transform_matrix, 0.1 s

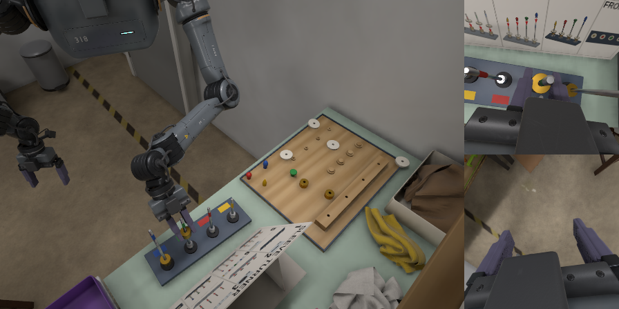R 303 -301 831, 25 -5 -97, -18 -98 0, 94. L 624 115 883, 58 25 -78, 39 -92 0, 29. Base. Camera 996 168 1632, -62 14 -77, 25 97 -2
right matrix: 0.952 -0.175 0.250 0.303 -0.170 -0.984 -0.045 -0.301 0.254 0.001 -0.967 0.831; gripper: 0.094
left matrix: 0.718 0.393 0.575 0.624 0.305 -0.920 0.247 0.115 0.626 -0.001 -0.780 0.883; gripper: 0.029
base: 0.000 0.000 0.000

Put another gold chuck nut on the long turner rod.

right matrix: 0.952 -0.175 0.250 0.303 -0.169 -0.985 -0.045 -0.301 0.254 0.000 -0.967 0.832
left matrix: 0.718 0.391 0.576 0.624 0.305 -0.921 0.244 0.113 0.626 0.000 -0.780 0.843; gripper: 0.000
